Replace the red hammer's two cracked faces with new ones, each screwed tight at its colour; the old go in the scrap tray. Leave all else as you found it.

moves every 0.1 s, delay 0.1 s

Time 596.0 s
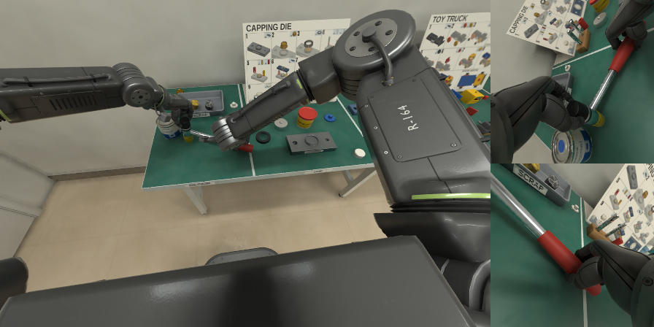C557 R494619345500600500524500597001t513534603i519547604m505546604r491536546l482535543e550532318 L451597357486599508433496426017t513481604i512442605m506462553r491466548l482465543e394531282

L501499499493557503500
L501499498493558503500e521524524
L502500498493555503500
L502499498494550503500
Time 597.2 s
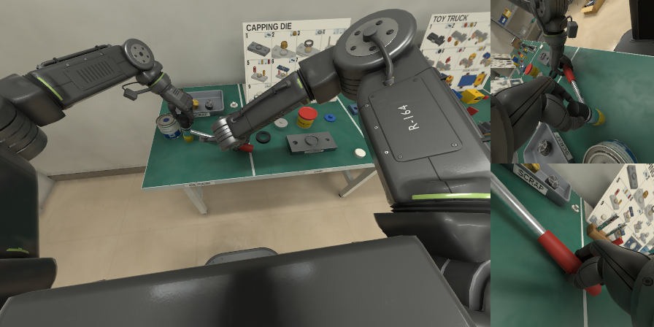C557 R494619345500600499524501597000t513534603i519547604m505546604r491536546l482535543e550531318 L451597357488599509403487521017t513482605i512442605m506462553r492464547l482465542e405543293

Lt500499500i500501500
Lt501501500i500499500r500501500
Lt501501500i500498500
Lt500501500i500498500
Lt500502500i500497500
Lt499506500i500493500m500501503r500500502l500501503
Lt499505500m500501506r500501505
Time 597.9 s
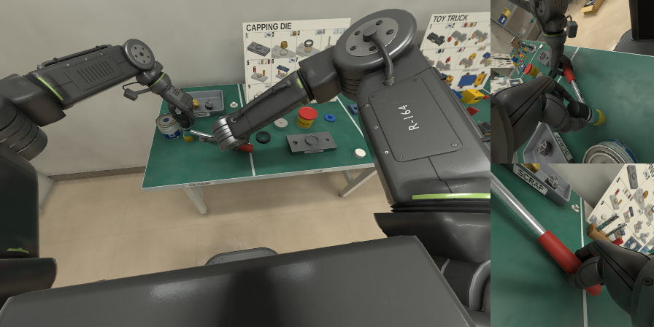C557 R494619345500600499524501597000t513534603i519547604m505546604r491536546l482535543e550531318 L451597357488599509403487521022t514485605i512438605m506462553r492465547l482465542e405543293

Lt499503500m500502506l500501505
Lm499500505l500501503
L501499499500497500500t500499500m499500504r500500502
L501499499501490499500r500500502l500500501
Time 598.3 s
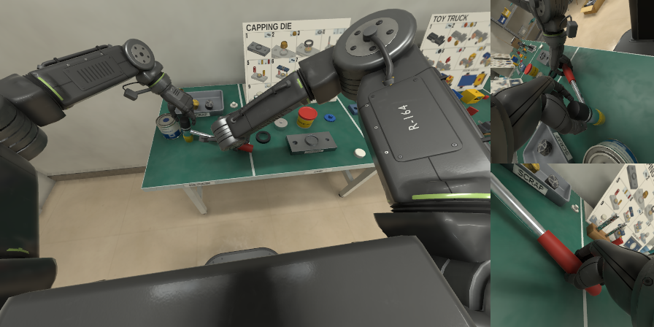C557 R494619345500600499524501597000t513534603i519547604m505546604r491536546l482535543e550531318 L451597357488599509403487521028t513489605i512433605m505464560r492466552l482467547e405543293

L500499499503480499500m500500502l501500501e487494490
L500499499504471498500r500500502l501500502
L500499499505461497500
L501499499507451496500e476484477
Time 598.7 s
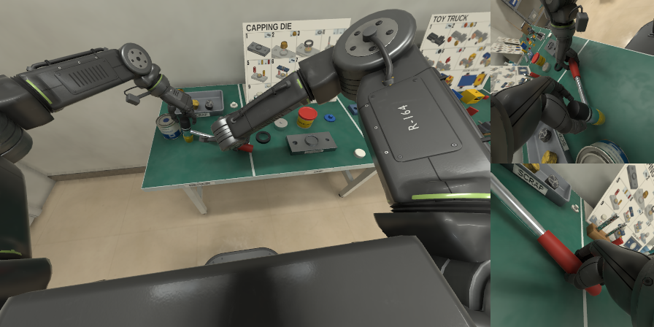C557 R494619345500600499524501597000t513534603i519547604m505546604r491536546l482535543e550531318 L451597357487599508401487499027t513488605i512433605m505464562r492466555l482467549e402542291

L501499499508444495500l500500501
L501498499509440494500e488467481
L502498498509440493500e495469487
L502498498509440492500e500479493
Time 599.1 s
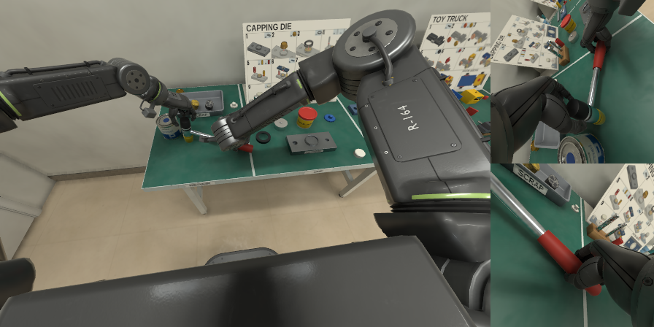C557 R494619345500600499524501597000t513534603i519547604m505546604r491536546l482535543e550531318 L450598358485599508419492442027t513488605i512433605m505464562r492466555l482467550e395536284

L502497498509442493500
L502497499509446493500
L502496501508455495500
L502497501506470497500
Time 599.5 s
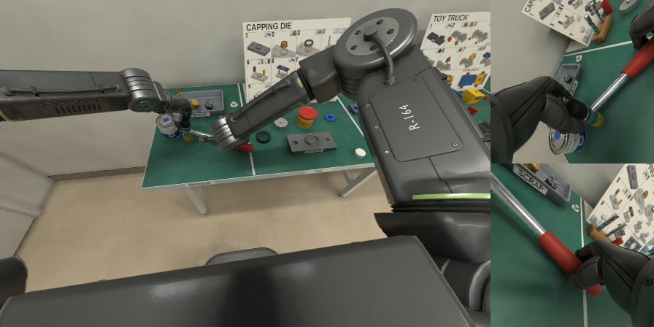C557 R494618345500600499524501597000t513534603i519547604m505546604r491536546l482535543e550531318 L450597357487599507467503406027t513488605i512433605m505464562r492466555l482467550e395530282

hold
hold
Lt500496500i501504500
L500499499500499500500t500495500i501505500
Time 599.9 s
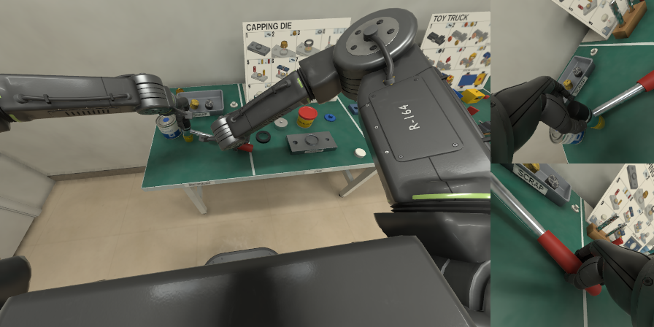C557 R494618345500600499524501597000t513534603i519547604m505546604r491536546l482535543e550531318 L450596358488599509486507401027t513488605i512433605m505464562r492466555l482467550e397530284

Li500505500
Lt500495500i500505500
Lt500495500i500504500
Li500505500
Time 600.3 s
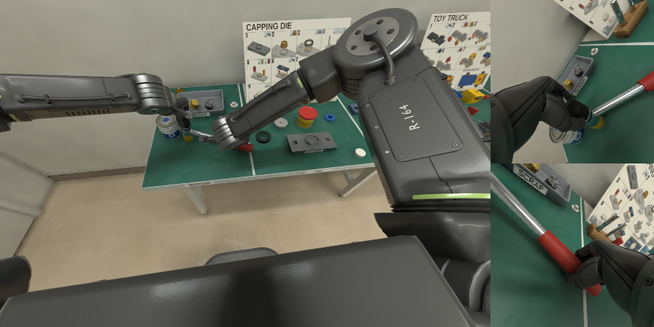C557 R494618345500600499524501597000t513534603i519547604m505546604r491536546l482535543e550531318 L450596358488599509487507401019t513483605i513439605m505464562r492466555l482467550e397530284

Lt500499500i500501500
Lt500494499i501505499m500500499
Lt500489497i501510498m500500497r500500498l500500498
Lt500485496i501513497
Lm500500497r500500497l501500498
Lt501486497i502514497m500500497l501500498
Lr500500498
Lm500500497r500500498l500500498
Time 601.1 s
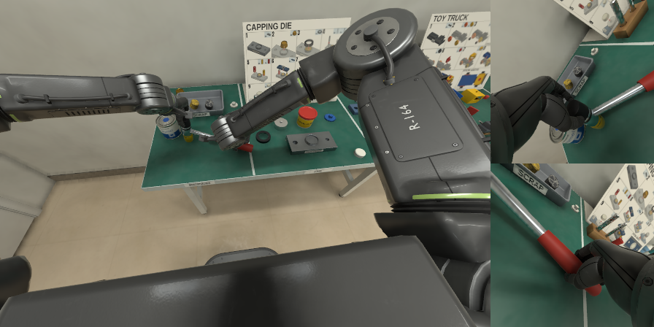C557 R494618345500600499524501597000t513534603i519547604m505546604r491536546l482535543e550531318 L450596358488599509487507401016t513480604i513441605m505464558r492466552l483467548e397530284

hold
Lm500500498r500500498l500500498
Lm500500498r500500498
L501500499500503500500
L501500499498513501500
L501500499497526503500m500499499r500499499l500499499
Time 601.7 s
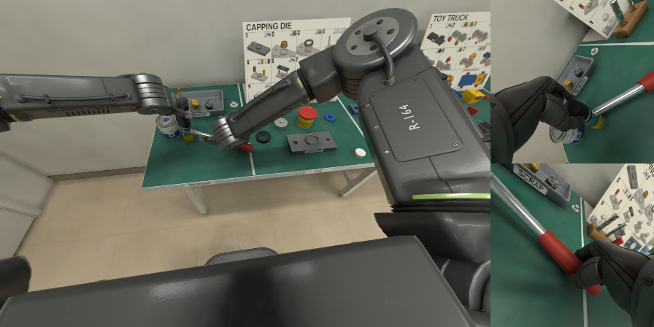C557 R494618345500600499524501597000t513534603i519547604m505546604r491536546l482535543e550531318 L450596358488599509486507401016t513481605i513441605m505463554r492466549l482467545e397530284

L501500498495539504500
L500500498494548504500
L500499499493553504500
L501499501494556504500r499499499l500499499
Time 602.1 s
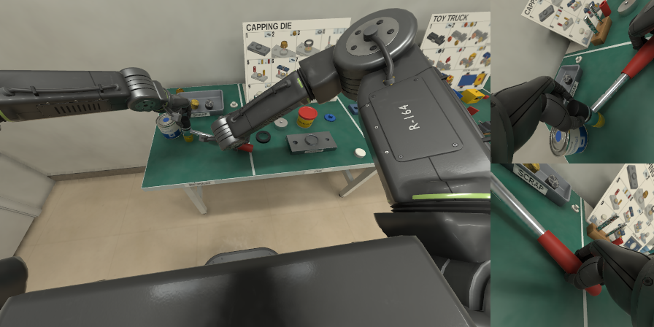C557 R494618345500600499524501597000t513534603i519547604m505546604r491536546l482535543e550531318 L450597357487599508453500412016t513481605i513441605m505463553r492466548l482466544e395530282

L501499501494557503500
L501499500493558503500e511527517
L501500499493558503500
Rt501512496i499494498m500497499 L501500498493556503500
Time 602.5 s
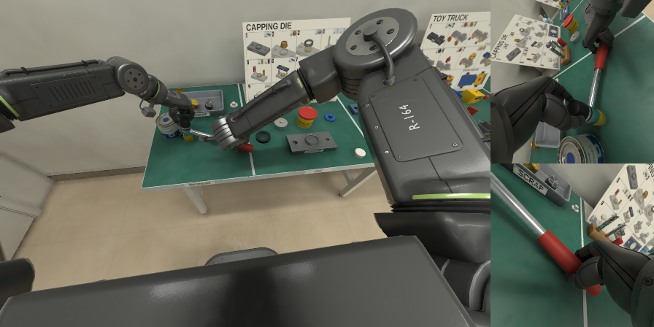C557 R494618345500600499524501597000t513534603i519547604m505546604r491536546l482535543e550531318 L450597358486599508412491454016t515480605i513441605m505462553r491465547l482465543e395537284

L502499498493551503500
L501499498494542502500
L501499498496527502500
L501499498498514501500
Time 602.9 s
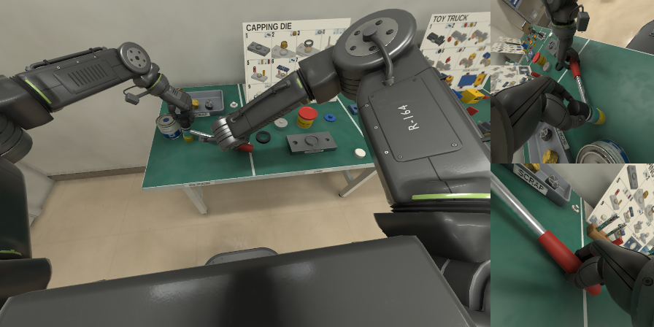C557 R494619345500600499524501597000t513534603i519547604m505546604r491536547l482535543e550531318 L450597358488599509401487509016t515480605i513441605m505462553r491465547l482465543e403543292

Lt498486496r500499499
hold
hold
hold
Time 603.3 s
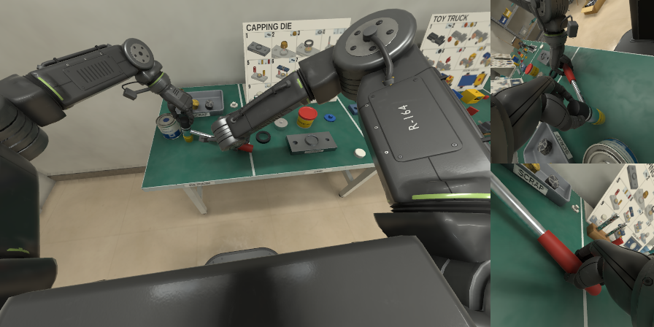C557 R494619345500600499524501597000t513534603i519547604m505546604r491536547l482535543e550531318 L450597357489599508403487521016t514480605i513441605m505462553r491464547l482465543e405544293

Lt499491498i501509498
Lt500498500i500502500
Lt500501500i500499500
Lt500501500i500498500
Lt500502500i500498500
Lt500502500i500498500
Lt499506500i500494500m500501502r500500501l500500501
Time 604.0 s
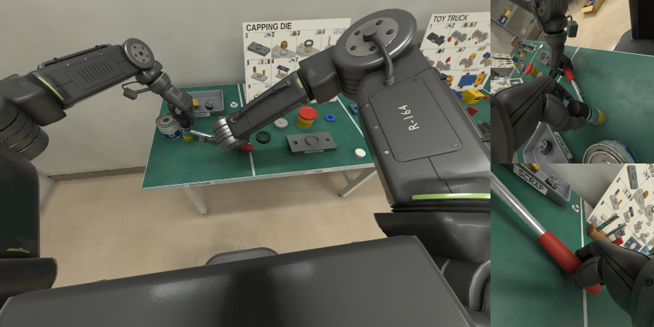C557 R494619345500600499524501597000t513534603i519547604m505546604r491536547l482535543e550531318 L450597357488599508403487521020t514483605i513439606m505462553r491464547l482465543e405544293

Lm500500505r500502505l501502502
Lm500501506r500501504l500502504
Lm500500505r500502504l500501503
L501500499500498500500m500500504r500501504l500500502e502497501
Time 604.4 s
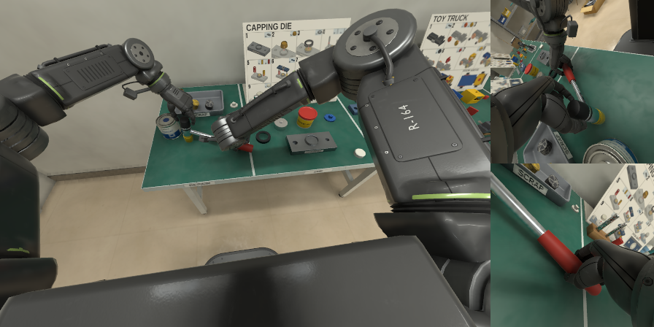C557 R494619345500600499524501597000t513534603i519547604m505546604r491536547l482535543e550531318 L450597357488599508403487521028t513488605i513433606m505463558r491465551l482467546e405544293

L501500498498492500500m500500503r500501504l500499503
L501500498497483500500r500499503
L501499498498473500500r500500501l500500501
L501499498501463499500r500500501l501501502
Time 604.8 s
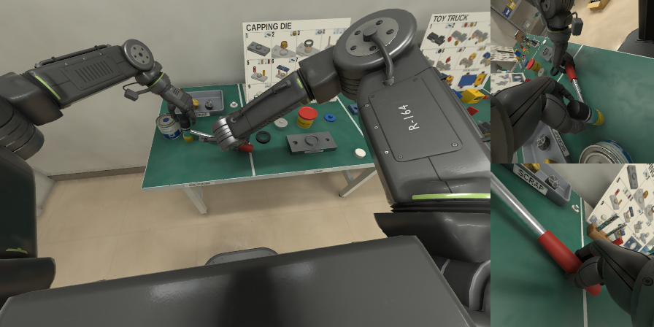C557 R494619345500600499524501597000t513534603i519547604m505546604r491536547l482535543e550531318 L450597357487599505401487511028t513489605i513433606m505464562r492466555l482466549e405543293

L500499499505452499500e476484479
L501499499508444498500l500500501
L501499499509439498500
L502498499510437497500
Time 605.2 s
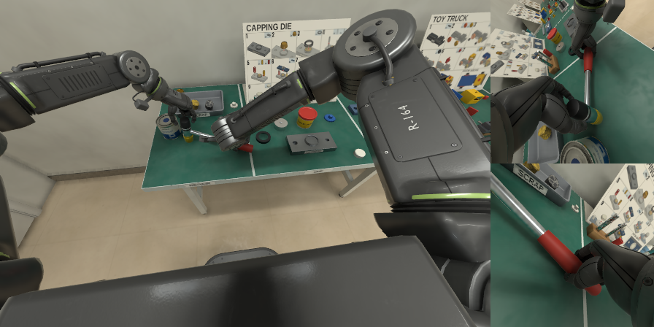C557 R494619345500600499524501597000t513534603i519547604m505546604r491536547l482535543e550531318 L450598357485599502409487460028t513489605i513433606m505464562r492466556l482467550e398538287

L502498498510438496500e501469491
L502498498510440496500
L502498499509445496500
L502498500508453497500
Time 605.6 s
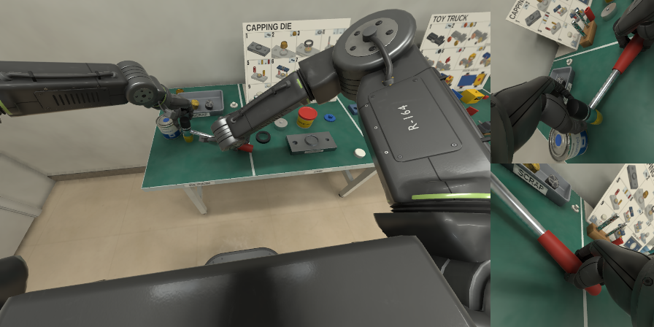C557 R494619345500600499524501597000t513534603i519547604m505546604r491536547l482535543e550531318 L450598357486599502454495411028t513489605i513433606m505464562r492466556l482467550e397529283

L501497501506468499500
hold
hold
Lt500496500i500503500
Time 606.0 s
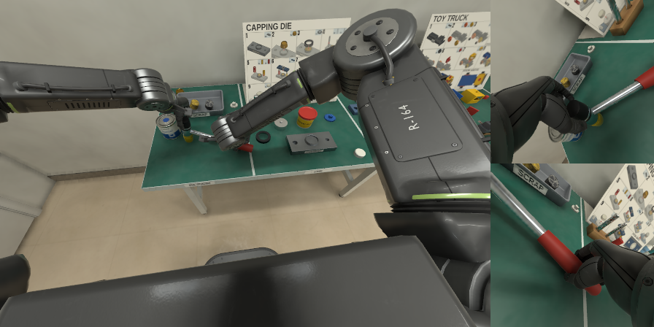C557 R494618345500600499524501597000t513534603i519547604m505546604r491536547l482535543e550531318 L450597358487599503486501401028t513489605i513433606m505464562r492466556l482467550e400527285

L501499499501499500500t500495500i500505500
Li500505500
Lt500495500i500505500
Lt500495500i500506500
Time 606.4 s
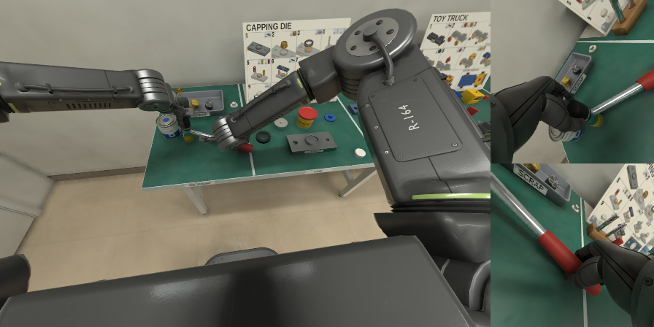C557 R494618345500600499524501597000t513534603i519547604m505546604r491536547l482535543e550531318 L450597358487599503488502401021t513484605i513437606m505464562r492466556l482467550e400527285

L500499499t500495500i500506500
Lt500499499i500502499
Lt500493498i501506498r500500499
Lt500488497i501511497m500500497r500500497l500500498
Lt500485497i501514497l501500498
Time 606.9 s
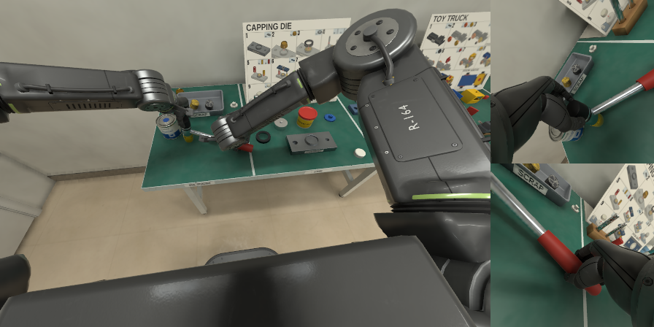C557 R494618345500600499524501597000t513534603i519547604m505546604r491536547l482535543e550531318 L450597358487599504488502401017t513482604i513441605m505464562r492466555l482467550e400527285

hold
Lm500500497r500500498l501500498
Lt501486497i502513497r500500498
Lm500500497r500500498l500500498
hold
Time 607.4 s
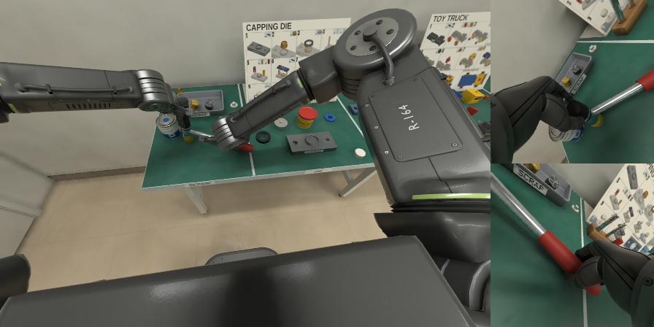C557 R494618345500600499524501597000t513534603i519547604m505546604r491536547l482535543e550531318 L450597358487599504488502401016t513481605i512441605m505463557r492467552l483467547e400527285

Lm500500498r500500498l500500498
hold
L501499499499503500500m500500498r500500498l500499498
L501499499498513501500
L501499499497525501500
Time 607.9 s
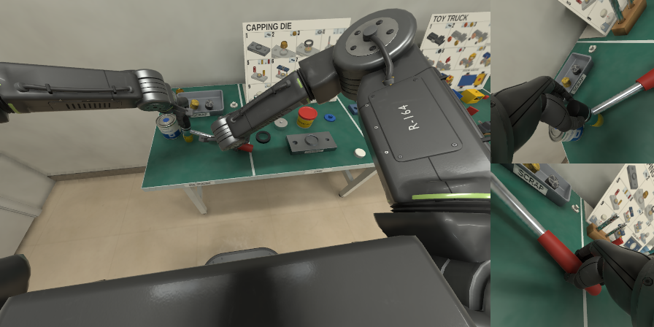C557 R494618345500600499524501597000t513534603i519547604m505546604r491536547l482535543e550531318 L450597358487599503486501401016t513481605i513441605m505463554r492467549l482466544e400527285

L501500498495538501500m500499499r500499499l500499499
L501500498494548501500
L501499499493553501500
L501499500493556501500
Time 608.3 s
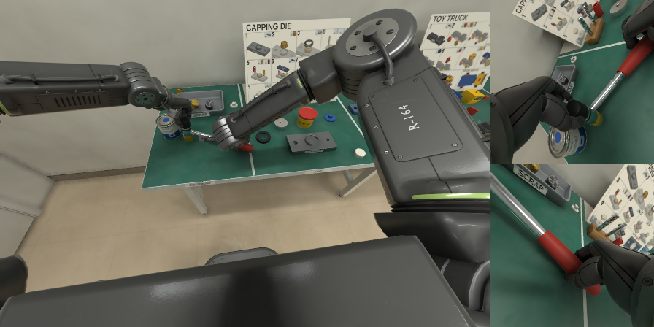C557 R494618345500600500524500597000t513534603i519547604m505546604r491536547l482535543e550531318 L450597357486599502448495414017t514481605i512441605m505463553r492466548l482465543e397528283

L501499499493557501500t499487497r500499499
L501499498493558500500e510531517
L501499498493559500500
L502499498493558500500
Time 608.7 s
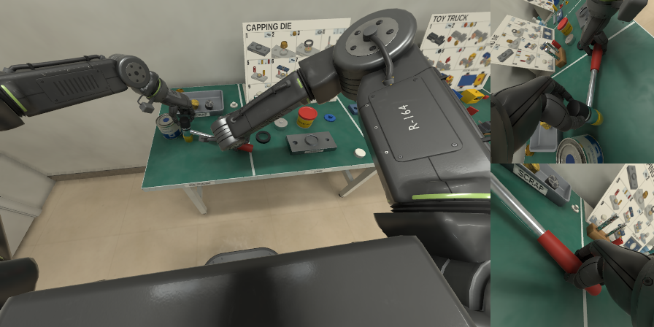C557 R494618345500600499524500597000t513534603i519547604m505546604r491536547l482535543e550531318 L450597357486599503409488460017t514481605i512441605m505462553r492465547l482465543e397537285

L502499498493552500500
L502500497494543500500e533509525
L502499497496529501500
hold
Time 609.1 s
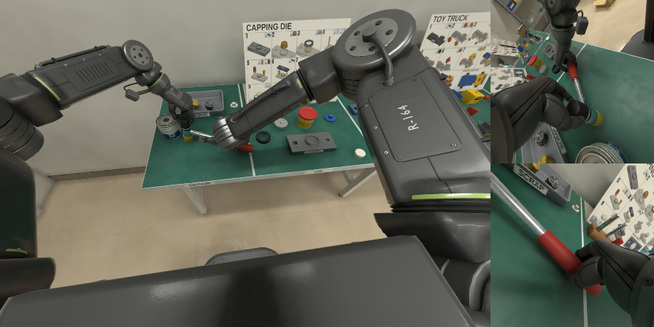C557 R494619345500600499524501597000t513534603i519547604m505546604r491536547l482535543e550531318 L450597357488599503402487513016t514481605i512441605m505462553r492465547l482465543e405543293

hold
hold
hold
L501499499500500500500
hold
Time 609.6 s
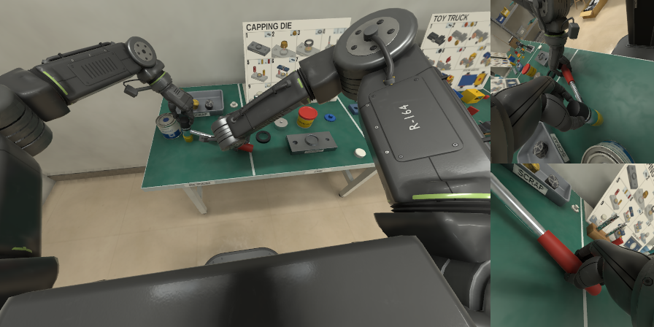C557 R494618345500600499524501597000t513534603i519547604m505546604r491536547l482535543e550531318 L451597357487599503403487522017t513481605i512441605m505462553r492465547l482465543e408542295

hold
Lt499490498i502509498r500499500
Lt500497500i501503500r500499500
Rt501512495i499494498m500496497 Lt500501500i500499500r500501500
Lt500501500i499498500r500501500
Lt500501500i500498500
Lt500502500i500497500
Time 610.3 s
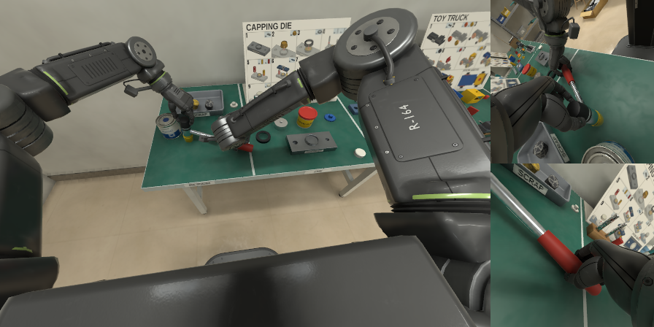C557 R494618345500600499524501597000t513534603i519547604m506546604r491536547l482535543e550531318 L451597357487599503403487522020t513484605i512440606m505462553r492465547l482465543e408542295

Lt500506500i500494500m500500502r500500501l500500501
Li500494500m500500505r500502502l500502502
Lt499503500m500501506r500501505l500502505
Lm500501506l500501503
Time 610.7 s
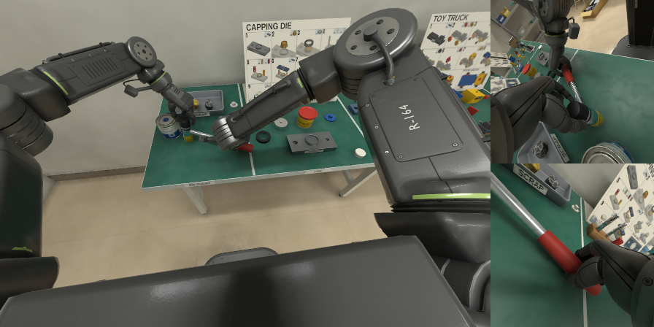C557 R494618345500600499524501597000t513534603i519547604m506546603r491536547l482535543e550531318 L451597357487599503403487522028t513489605i512434606m505463556r492466549l482466544e408542295

L500500499500498500500r500500503
L500500499501493500500m500500503r500500504l501500503
L500500499502485500500
L500499499504475500500
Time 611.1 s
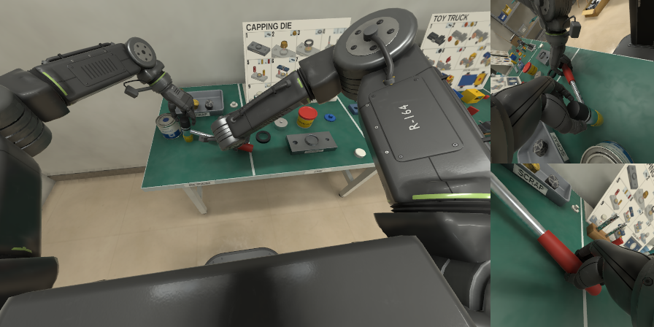C557 R494618345500600499524501597000t513534603i519547604m506546603r491536547l482535543e550531318 L451597357487599503403487519028t513489605i513433606m505464562r492467554l482467548e408542295

L500499499505465499500e477490482
L500499499507453499500
L500499499508444498500
L501499499509438497500e484466478
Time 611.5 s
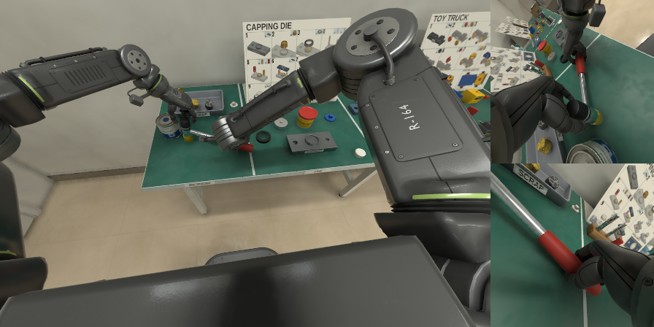C557 R494618345500600499524501597000t513534603i519547604m506546603r491536547l482535543e550531318 L450597357485599503403486479028t513489605i513433606m505463562r492467555l482467550e401539290

L501498499510437496500
L502498498510438496500e502464491
L502498498509440496500e504482498
L502498499509445496500
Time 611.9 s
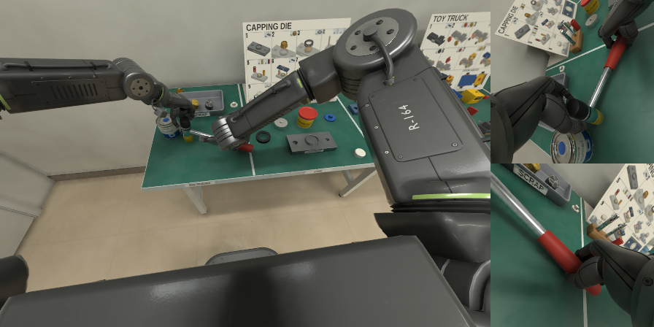C557 R494618345500600499524501597000t513534603i519547604m506546603r491536547l482535543e550531318 L450598358485599502439492421028t513489605i513433606m505463562r492467555l482467550e398528284

L501497501509451497500
L501497501507465499500
hold
L501498500502491500500
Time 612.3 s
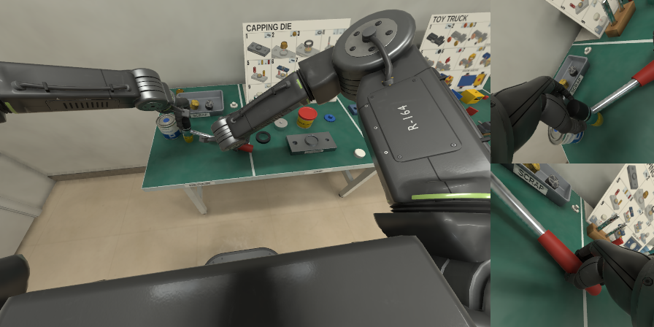C557 R494619345500600499524501597000t513534603i519547604m506546603r491536547l482535543e550531318 L450598358487599503483501401028t513489605i513433606m505463562r492467555l482467550e399527285

Lt500497500i500502500
Lt500495500i500505500
Li500505500
Lt500495500i500506500
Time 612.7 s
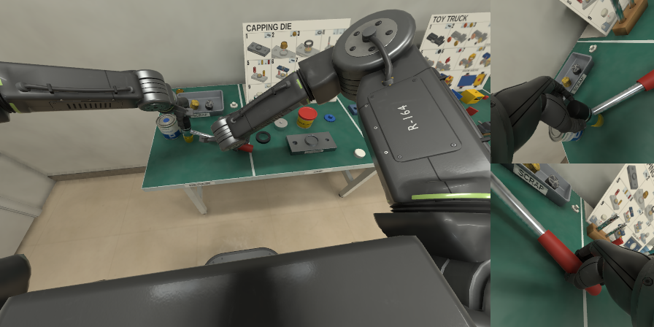C557 R494619345500600499524501597000t513534603i519547604m506546603r491536547l482535543e550531318 L450597358487599503488502401023t513486605i513436606m505463562r492467555l482467550e400527285

Lt500494500i500506500
Li500506500
Lt500498499i500502499
Lt501493498i501507498r500500499
Lt501488497i502512497m500500497r500500498l500500498
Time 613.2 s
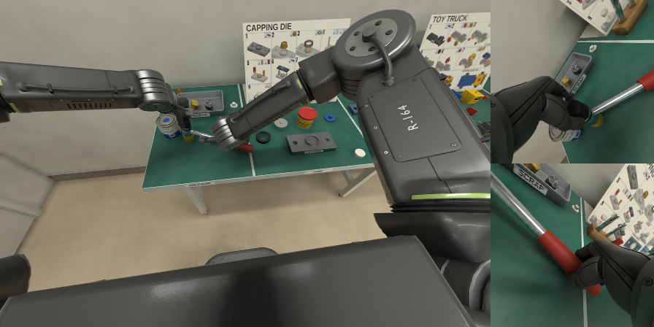C557 R494619345500600499524501597000t513534603i519547604m506546603r491536547l482535543e550531318 L450597358487599503488502401018t513482605i513440606m505463562r492467555l482467550e400527286

Lt501485497i502514497r500500497
hold
Lm500500497r500500498l500500498
Lr500500498
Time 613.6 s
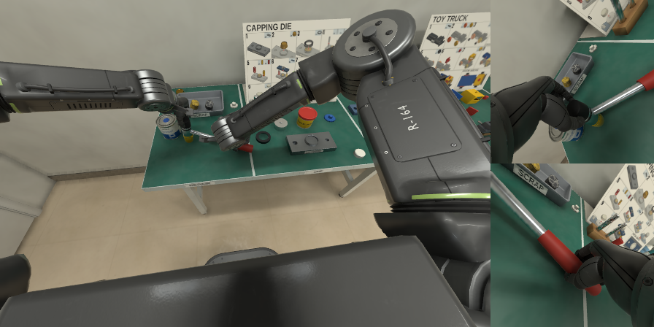C557 R494619345500600499524501597000t513534603i519547604m506546603r491536547l482535543e550531318 L450597358487599503488502401016t513481605i513441605m505463559r492467553l482467548e400527285

Lm500500497r500500498l500500498
hold
Lm500500498r500500498l500499498
hold
L501500499500501500500m500500498r500499498l500499498
L501500498499510501500
